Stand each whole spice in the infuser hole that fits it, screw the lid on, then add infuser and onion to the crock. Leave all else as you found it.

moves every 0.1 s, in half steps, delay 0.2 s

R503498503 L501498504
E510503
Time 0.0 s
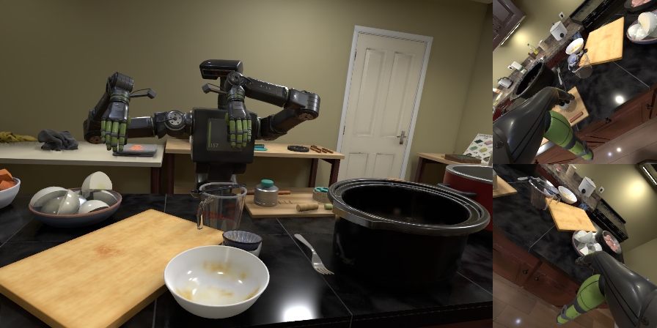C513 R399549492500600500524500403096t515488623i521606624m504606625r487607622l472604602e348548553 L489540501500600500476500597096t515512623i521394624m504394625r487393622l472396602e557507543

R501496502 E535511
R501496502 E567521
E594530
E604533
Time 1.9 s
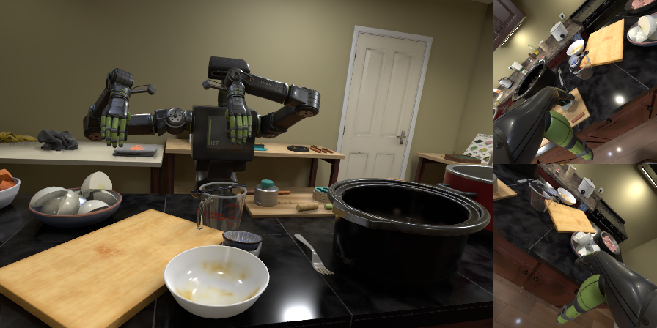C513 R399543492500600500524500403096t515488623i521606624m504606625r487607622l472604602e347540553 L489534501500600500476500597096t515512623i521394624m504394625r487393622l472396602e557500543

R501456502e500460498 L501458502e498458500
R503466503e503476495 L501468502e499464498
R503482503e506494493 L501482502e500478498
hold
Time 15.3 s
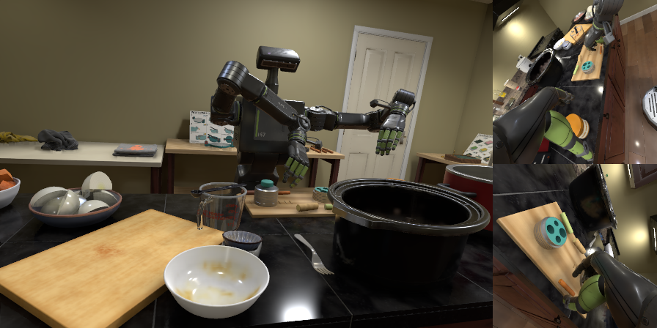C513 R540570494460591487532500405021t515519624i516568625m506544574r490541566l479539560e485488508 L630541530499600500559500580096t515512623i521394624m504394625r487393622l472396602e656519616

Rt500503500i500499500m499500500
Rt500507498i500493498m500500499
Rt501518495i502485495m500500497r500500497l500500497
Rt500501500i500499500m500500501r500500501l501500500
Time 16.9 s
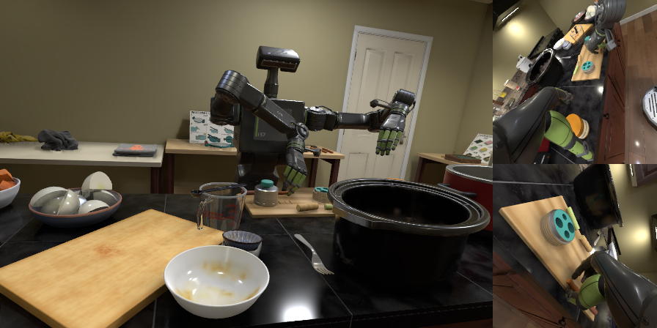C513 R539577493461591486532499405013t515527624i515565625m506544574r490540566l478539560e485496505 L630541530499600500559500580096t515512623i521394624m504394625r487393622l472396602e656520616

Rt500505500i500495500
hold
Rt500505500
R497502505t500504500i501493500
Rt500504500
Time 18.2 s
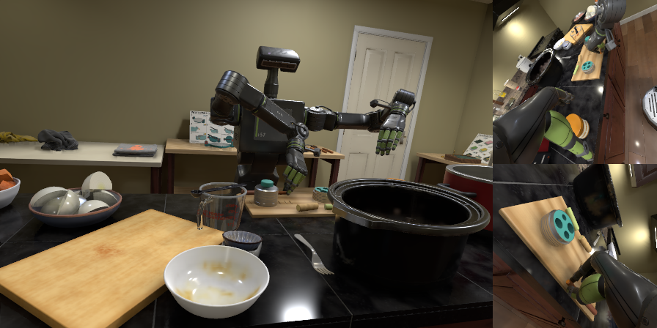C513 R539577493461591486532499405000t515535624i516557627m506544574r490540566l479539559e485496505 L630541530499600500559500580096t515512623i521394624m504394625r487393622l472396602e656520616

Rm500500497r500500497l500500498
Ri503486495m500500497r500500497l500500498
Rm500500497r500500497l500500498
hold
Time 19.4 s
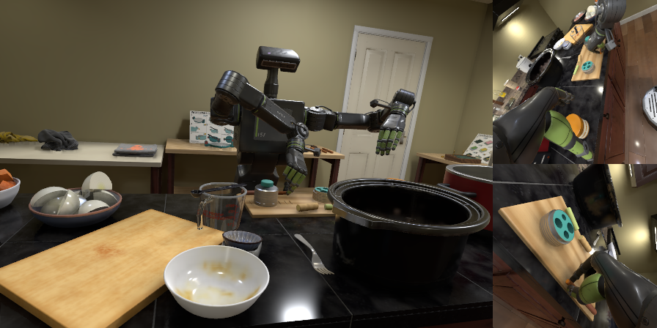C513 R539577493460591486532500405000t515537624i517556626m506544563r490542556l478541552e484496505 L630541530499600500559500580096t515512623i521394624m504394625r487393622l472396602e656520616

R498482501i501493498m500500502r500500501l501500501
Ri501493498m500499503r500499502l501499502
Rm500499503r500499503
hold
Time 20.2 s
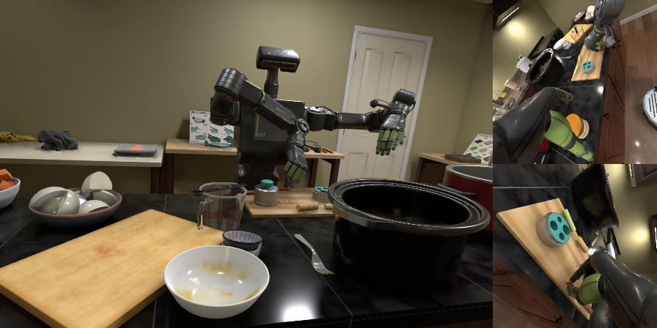C513 R539572493461591487532500405000t516536624i516557626m506544566r490542559l479541553e482493505 L630541530499600500559500580096t515512623i521394624m504394625r487393622l472396602e656520616

R503444495511500460500
R508448492515498452500e414498501
R512454491518498449500t500507498m500500501l500500501e416512501 L498498501500502498500
R517462490518498449500t500508498i501491497
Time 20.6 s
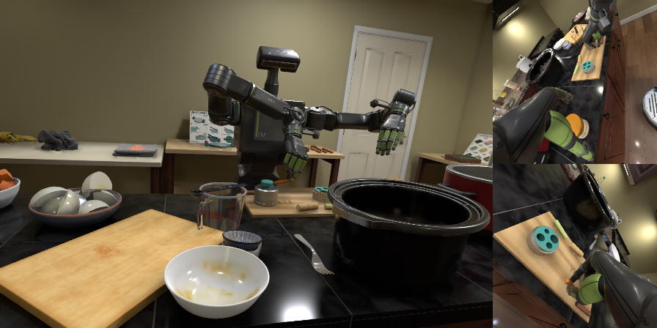C513 R541563493483598493533499406000t516536624i516557626m506544566r490542559l479541553e466491505 L630541530499600500559500580096t515512623i521394624m504394625r487393622l472396602e656519616

R521470490518498449500t500507498i501492497 L498498501500500500500
R523474489516498446500t500508498i501491497m500500499l500500499
R524478487516498446500t501509497i502490497m500500498r500500499
R524484487518498447500t501510497i502489497r500501498l500501498e450554503
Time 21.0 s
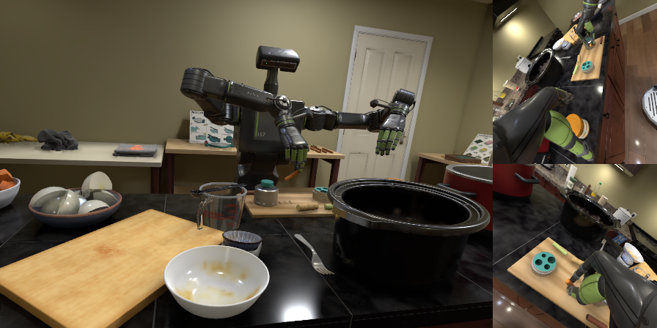C513 R548554490527596508534499406000t515536624i516556626m506544567r490542559l478541554e450500505 L630541530500600500560500580096t515512623i521394624m504394625r487393622l472396602e656519616

R528488486518498447500t501512496i502488496m500501498r500501498
R534490485518498447500t501512496i502487495m500501498r500501498
R536494486518496449500l500500499
R540498485518496451500
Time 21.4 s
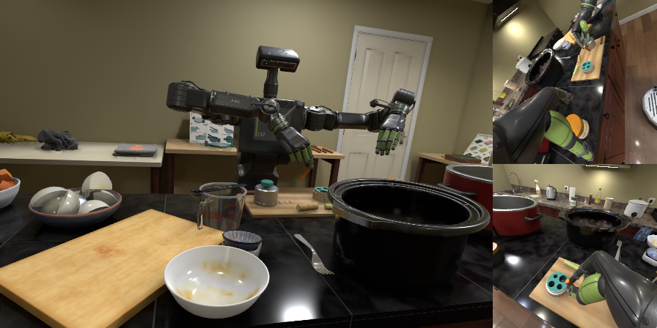C513 R555551488557579520535498406000t515536624i516556626m507545564r490543557l478542552e441513505 L630541530500600500560500580096t515512623i521394624m504394625r487393622l472396602e656519616

R542502485515498454500m500500499
R538508488512500466500
R528510492507500479500
R517506496502500490500t501510497i501490497
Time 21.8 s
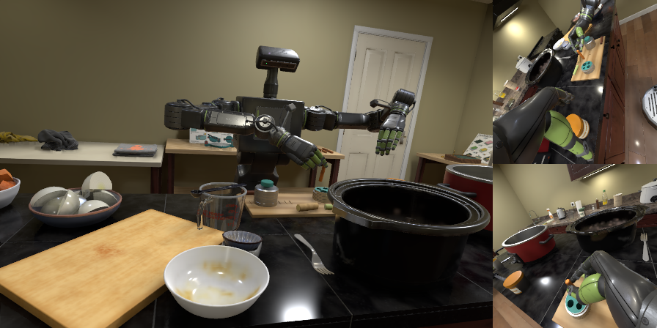C513 R566550485580552530537497407000t515536624i516556626m507545563r490543556l478541551e443528505 L630541530500600500560500580096t515512623i521394624m504394625r487393622l472396602e656519616

R504502501t501507498i501493498
Rt501506498i501494498m500499502r500499501l501500501
Rm500499503r500499502l501499502
R498500501500500498500 L498498501
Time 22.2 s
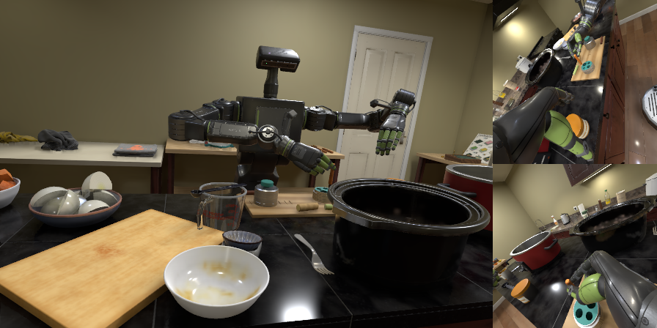C513 R569552484583546531537497407000t515536624i516556626m507545563r490543556l478541551e445531504 L630541530500600500560500580096t515512623i521394624m504394625r487393622l472396602e656519616

R501512502503500497500m500500502r500500502
R503524503506500493500
R501524504505500495500e503522503
R499520504e502508500
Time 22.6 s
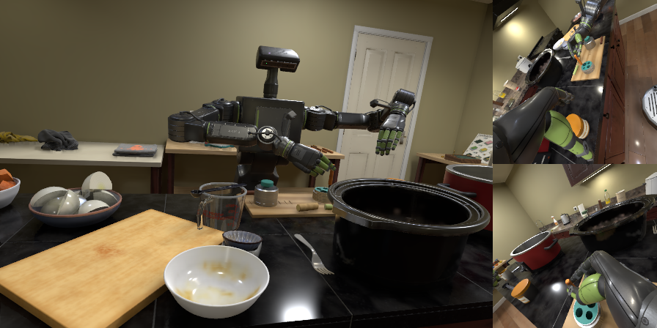C513 R570553484584544532537498407000t515536624i516556626m507544566r490542559l478540553e445535505 L630541530500600500560500580096t515512623i521394624m504394625r487393622l472396602e656519616

R498516501500500498500e504510501
R498516501
R498520501
R497526503
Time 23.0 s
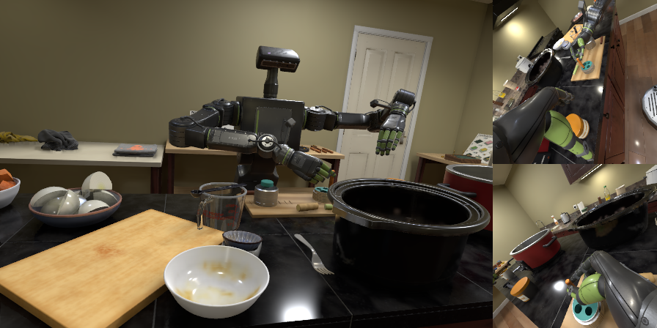C513 R570558484585542533537499407000t515536624i516556626m507544566r490542559l478540553e445538505 L630541530500600500560500580096t515512623i521394624m504394625r487393622l472396602e656519616

R497524503
R497522503
R498512501
hold
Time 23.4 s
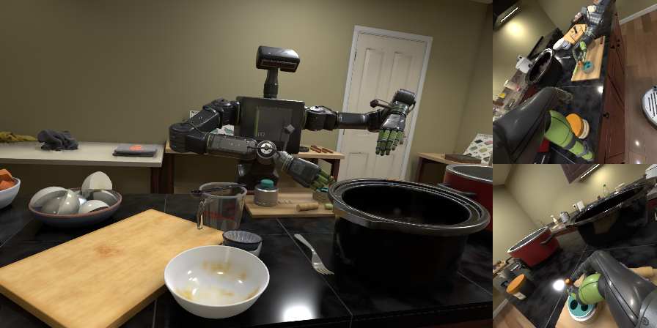C513 R570564484585542533537499407000t515536624i516556626m507544566r490542559l478540553e446542506 L630541530500600500560500580096t515512623i521394624m504394625r487393622l472396602e656519616

R498498501
hold
Rt501505499i501495499l500500501
Rt500502500i500498500
Rt500499500i500501500l500500499
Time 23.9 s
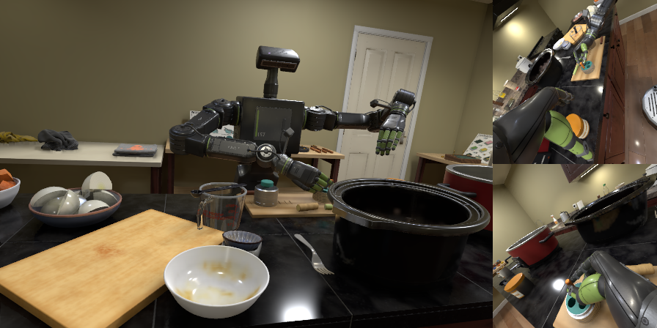C513 R570565484585542533537499407000t515536624i516557626m507544566r490542559l478540553e446543507 L630541530500600500560500580096t515512623i521394624m504394625r487393622l472396602e656519616

Rt500497500i500503500l500500499
Rt500495499i499505499
Rt500491500i499510499m500500502r500500502l501499502
Rt500495500i499507499m500501503r500500503l501499504
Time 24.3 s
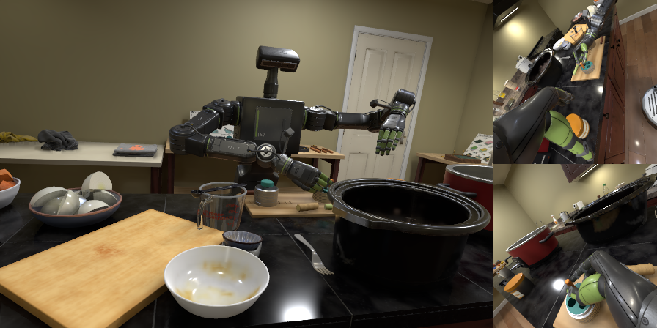C513 R570565484585542533537499407004t515533624i516559626m507544566r490542559l478540553e446543507 L630541530500600500560500580096t515512623i521394624m504394625r487393622l472396602e656519616

Rm500501504
R498496501m500500502r500500502l500500503
R496480501m499500502r500500502l500500502
R494460499500500502500m499500502l500500502
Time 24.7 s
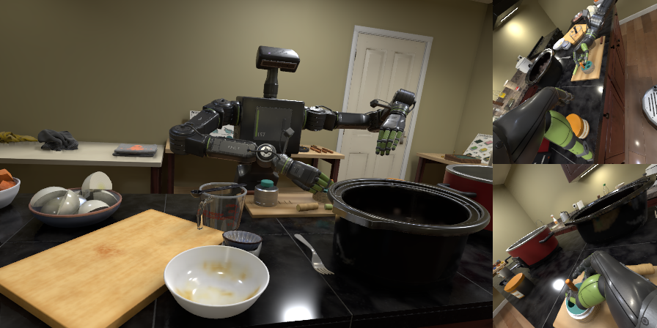C513 R570565484585542533537499407013t515528624i515566625m507545570r490542562l479539557e446543506 L630541530500600500560500580096t515512623i521394624m504394625r487393622l472396602e656519616

R492442492495500513500r500499502l500500502
R489432485490498524500i500499500m500500502
R485440478485498538500e518360486
R482456471481498547500r500499501
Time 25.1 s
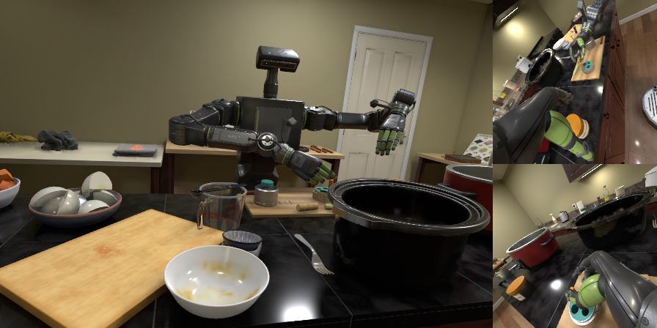C513 R569554482580551531537499407013t515528624i515567625m506545572r490541565l478539559e446528504 L630541530500600500560500580096t515512623i521394624m504394625r487393622l472396602e656519616

R480470471480496551500m500499501
R480484471480496551500
R482496473478496550500m500499501
R484504474478498552500e556446505
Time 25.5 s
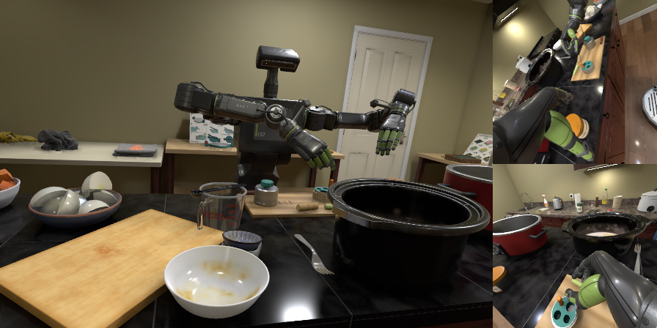C513 R564549475555580523539500408012t515528624i515566625m506544573r490540566l478539559e453504503 L630541530500600500560500580096t515512623i521394624m504394625r487393622l472396602e656519616

R485510476478498552500e562452506
R488516481478496550500e567462505
R490522483476496550500e570470506
R490526483476498550500e574478509
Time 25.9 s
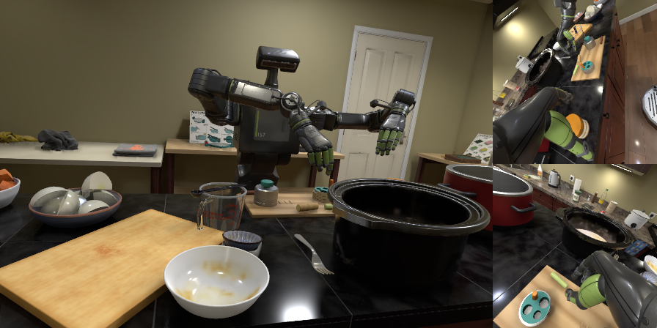C513 R560552469520598509542500409012t515528624i515566625m506543574r490540566l478539559e465493504 L630541530500600500560500580096t515512623i521394624m504394625r487393622l472396602e656519616

R491532486476498550500e580486510
R493538488476496550500e582496511
R494544488477496546500e578510508
R494550492478498540500e567534501
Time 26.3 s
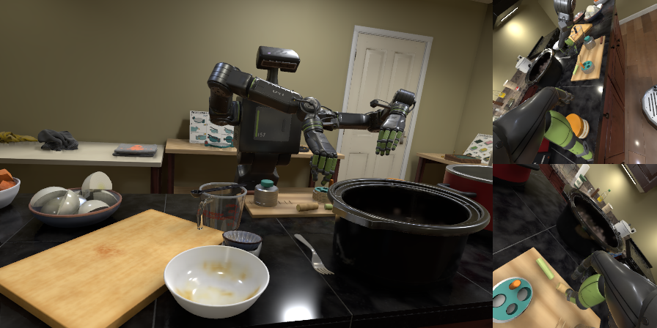C513 R557560464481598491544500410012t515528624i515566625m506543574r490540566l478539559e482490507 L630541530500600500560500580096t515512623i521394624m504394625r487393622l472396602e656519616

R495546497486498525500e539546492
R494538499e513548487
R496520499498500501500e504530491
hold
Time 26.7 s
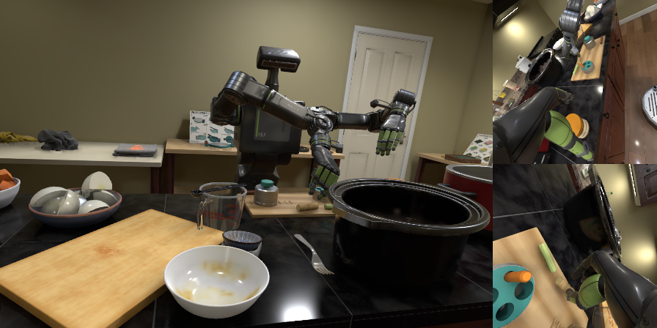C513 R556570462462591481545500411012t515528624i515566625m506543574r490540566l478539559e490498505 L630541530500600500560500580096t515512623i521394624m504394625r487393622l472396602e656519616

R499498504
hold
hold
hold
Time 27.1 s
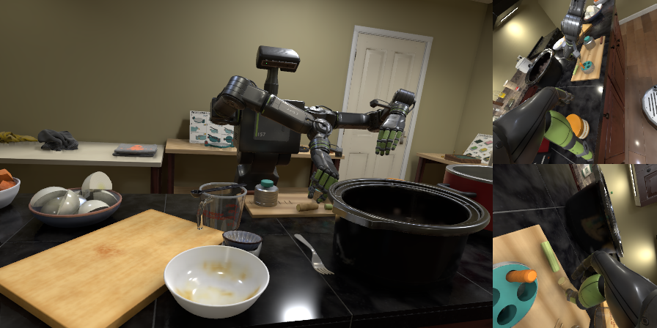C513 R556571462462590481545500411012t515528624i515566625m506543574r490540566l478539559e490499505 L630541530500600500560500580096t515512623i521394624m504394625r487393622l472396602e656519616

R496512499t500494500i500506500
R499526498
R500528500
R498522501
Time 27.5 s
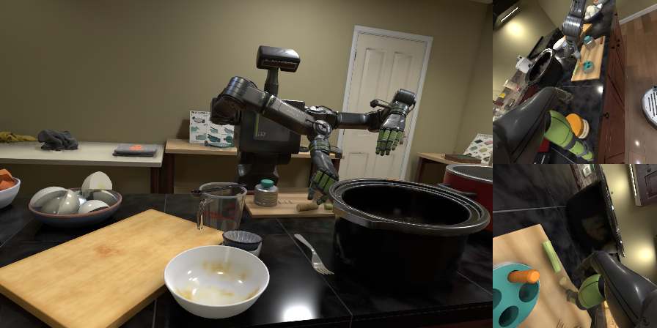C513 R556575462462591481545500411019t515523624i515571625m506543574r490540566l478539559e491501505 L630541530500600500560500580096t515512623i521394624m504394625r487393622l472396602e656519616

R496512501
hold
hold
hold
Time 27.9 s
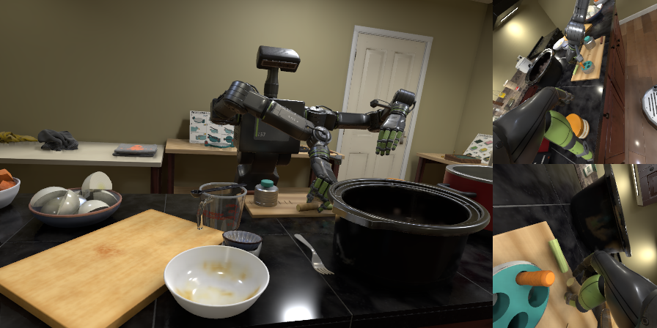C513 R556577462462591481545500411020t515522624i515572625m506543574r490540566l478539559e491503504 L630541530500600500560500580096t515512623i521394624m504394625r487393622l472396602e656519616

R498500501t500505500i500495500
hold
Ri500495500
Rt500504500i500494500
Ri500494500
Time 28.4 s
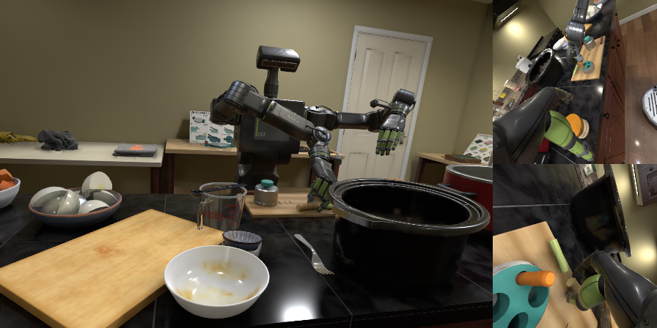C513 R556577462462591481545500411015t515526624i515569626m506543574r490540566l478539559e492503504 L630541530500600500560500580096t515512623i521394624m504394625r487393622l472396602e656519616

Rt500504500i500494500
Rt500504500i501493499
Rt500504500i501492499
Rt500502499i501494498
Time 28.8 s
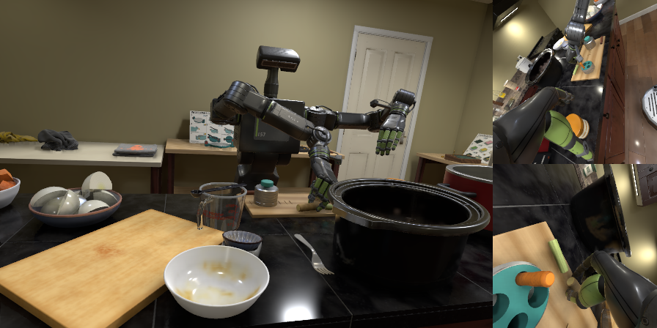C513 R556577462462591480545500411010t515530624i515565626m506543574r490540566l478539559e492503504 L630541530500600500560500580096t515512623i521394624m504394625r487393622l472396602e656519616

Rt501506498i502491497m500500498r500500498l500500499
Rt501511497i502487496m500500497r500500497l501500497
R497496503m500500497
R497490503t501512497i501489497m500500497r500500497l501501497
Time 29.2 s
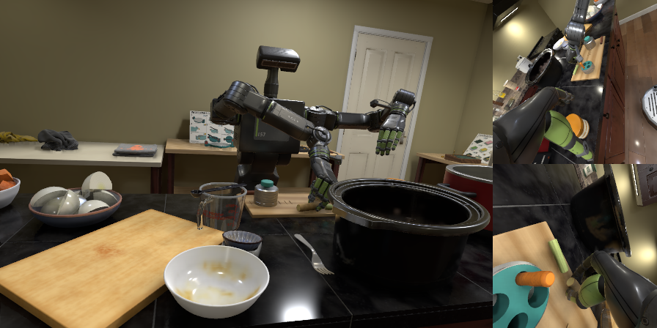C513 R556577462462591481545500411008t515529624i516562625m506544572r490540564l479539558e492503504 L630541530500600500560500580096t515512623i521394624m504394625r487393622l472396602e656519616

R498480501t501510497i501491497m500500497r500500497
R498474501t501507499i501495499m500500497l500500498
R498482501t501505499i500496499m500500497r500500497l500500498
R498492501m500500497r499501498
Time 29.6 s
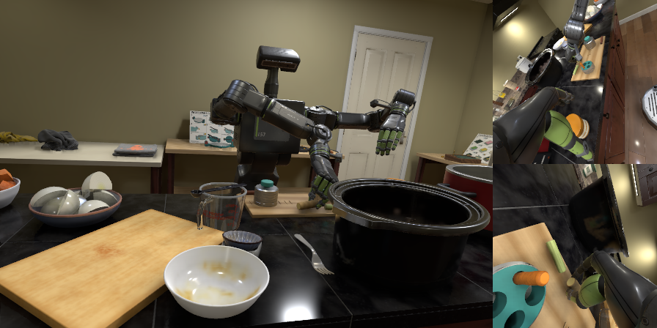C513 R556574462462591481545500411008t515530624i515562625m506544569r491540561l479540555e491502504 L630541530500600500560500580096t515512623i521394624m504394625r487393622l472396602e656519616

Ri501495499l500501499
hold
R498494501500500498500
R496480501503500495500
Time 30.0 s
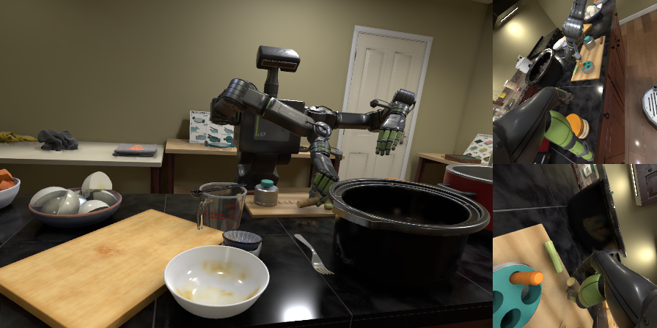C513 R556573462462591481545500411009t515530624i516563626m506544566r490541559l478541554e491502504 L630541530500600500560500580096t515512623i521394624m504394625r487393622l472396602e656519616

R495462503507500487500
R493452504512500474500e454480496
R492448506517498463500e430484494
R492448506521498455500t501506498i500494498m500500501e419494494
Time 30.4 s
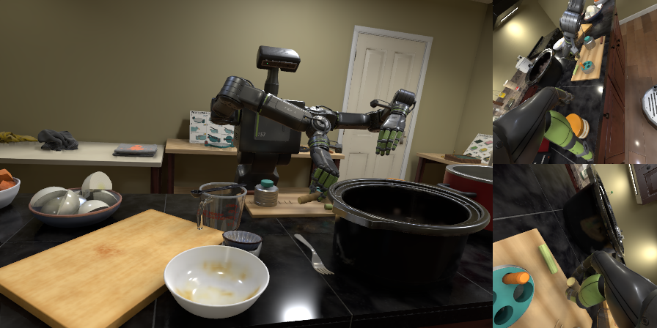C513 R556567462472595486545500411009t515530624i516563626m506544566r490541559l478541554e484499504 L630541530500600500560500580096t515512623i521394624m504394625r487393622l472396602e656519616

R494452509523498452500
R497456512524498450500t501507498i501493498r500501500
R499462514524498450500t501506499i501494499
R498468516526498451500t500507498i501493498m500501499
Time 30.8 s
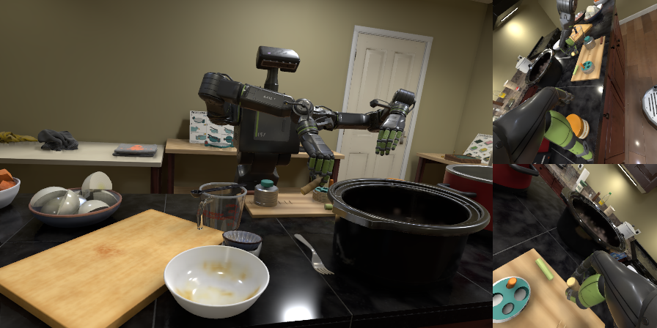C513 R557557465507600502546498411008t516530624i515563625m506544567r490541559l478541554e466500502 L630541530500600500560500580096t515512623i521394624m504394625r487393622l472396602e656519616

R500472518526498451500t501508498i501492498m500501498r500501499l500500499
R501474523524498450500t500509498i501491498m500501498r500501498l500500498e444542503
R504476526524498450500t501508498i501492498m500500498e447544506
R507480530524496450500t501506498i501493498e455552506
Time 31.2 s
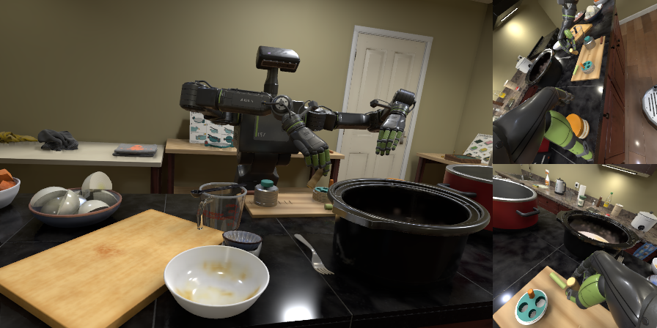C513 R559550469543588520547497412009t516530624i515563626m507545565r490542558l478541553e452508503 L630541530500600500560500580096t515512623i521394624m504394625r487393622l472396602e656519616

R509484533523496452500t501507498i501492497e464556506
R510488535523498454500t500509498i501491498r500500499l500501500e470552507
R514492538522498460500t500508498i501493498
R514502536517496471500t500509498i501492498m500500499l500501499
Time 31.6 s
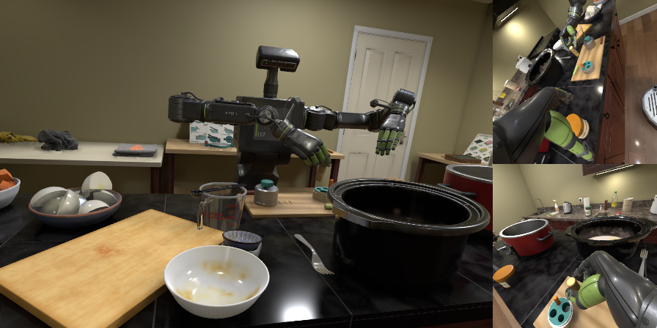C513 R562545476570562535548496412009t516530624i515562625m507545564r490543557l478541552e443519504 L630541530500600500560500580096t515512623i521394624m504394625r487393622l472396602e656519617

R512504529508498481500t501508498
R506504518504500491500t501505499i501495499m500500501l501500500
Rm500500502r500500502l501499502
Rm500500503
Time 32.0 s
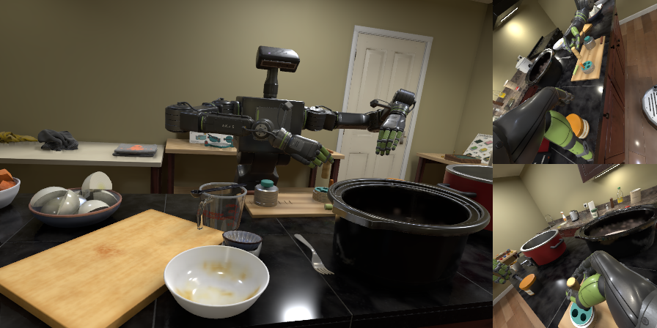C513 R565546482578547541548496412009t515530624i515563626m507545563r490542556l478542551e442525505 L630541530500600500560500580096t515512623i521394624m504394625r487393622l472396602e656519616

Rr500499502
R498500501
R497516503
R497532503498500500500
R499538504
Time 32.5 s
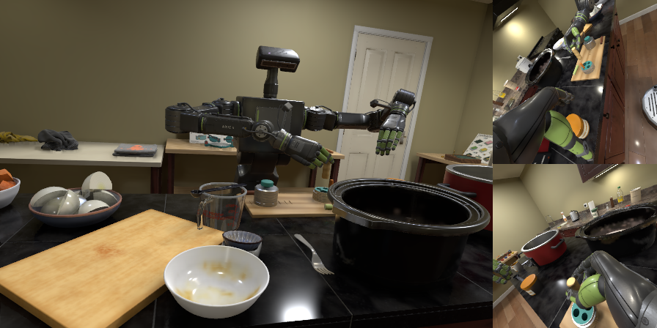C513 R565546482578547541548496412009t515530624i516563626m507544566r490542559l478541553e442526505 L630541530500600500560500580096t515512623i521394624m504394625r487393622l472396602e656519616

R500538502
R500528502500500502500
R498518501
R498514501
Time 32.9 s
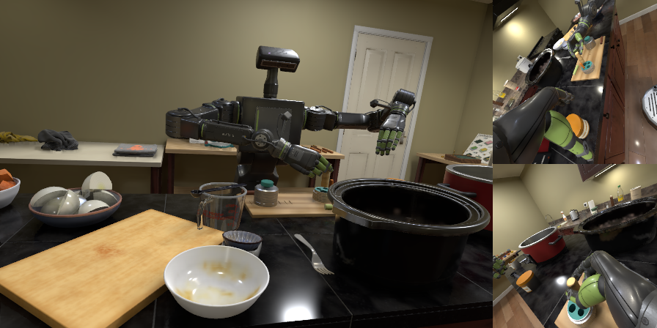C513 R566555483578547541548496412009t515530624i516563626m507544566r490542559l478541553e443531505 L630541530500600500560500580096t515512623i521394624m504394625r487393622l472396602e656519616

R498516501
R498520501
R496524501
R496524501
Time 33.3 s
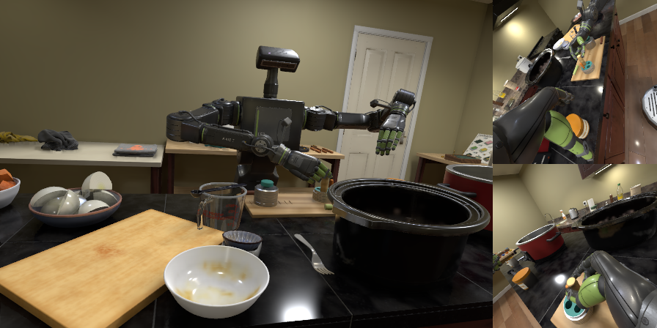C513 R566559482578548540548496413009t515530624i516563626m507544566r490542559l478541553e443533505 L630541530500600500560500580096t515512623i521394624m504394625r487393622l472396602e656519616

R497520503e504504499
R499510504
hold
hold
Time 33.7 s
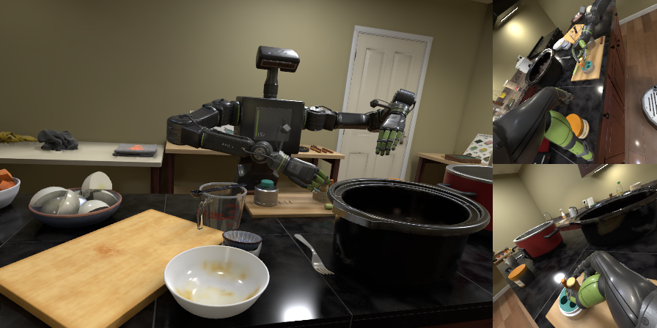C513 R566564483578548540548496413009t515530624i516563626m507544566r490542559l478541553e444534505 L630541530500600500560500580096t515512623i521394624m504394625r487393622l472396602e656520616

hold
Rt500502499i500497499
Rt501500500i500499500
Rt500498500i500502500
Rt500496500i500504500
Rt500495500i500505500
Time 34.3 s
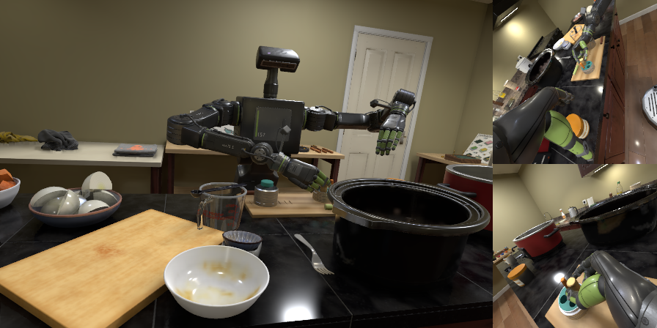C513 R566564483578548540548496412010t516529624i515564626m507544566r490542559l478541553e444534505 L630541530500600500560500580096t515512623i521394624m504394625r487393622l472396602e656520616

R498498501t500497500i500505500m500500501r500500501l500500501
Rm500499503r500500503l500499504
Ri500501499m500499504r500500504
R495486503m500500506l500500503
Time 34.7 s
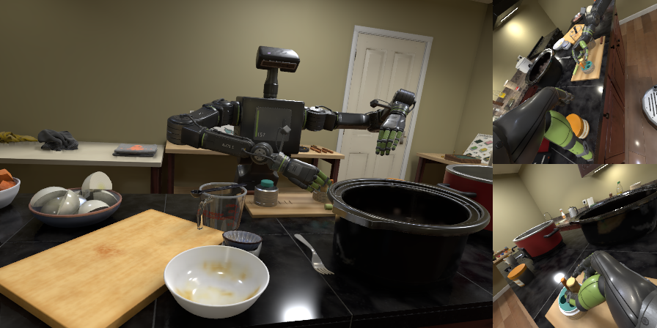C513 R566564482578548540548496412017t515524624i516569626m507544567r490542559l478541553e444534505 L630541530500600500560500580096t515512623i521394624m504394625r487393622l472396602e656520616

R493468503m500500502r500500502l500500502
R477450503498500501500m500500502r500500502
R452436505496502507500m500500502
R425436505495506513500r500500502l501500501
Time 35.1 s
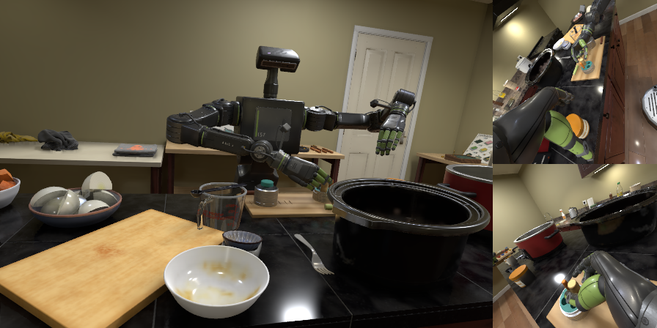C513 R564559482578549540548495412017t515524624i516569625m507544572r490541563l478540558e441531506 L630541530500600500560500580096t515512623i521394624m504394625r487393622l472396602e656520616

R406450505491508521500r500499501
R396472507490510526500r500499501e429452541 Le502500499
R392488506488512532500r500499501l500499501
R392504506488512534500
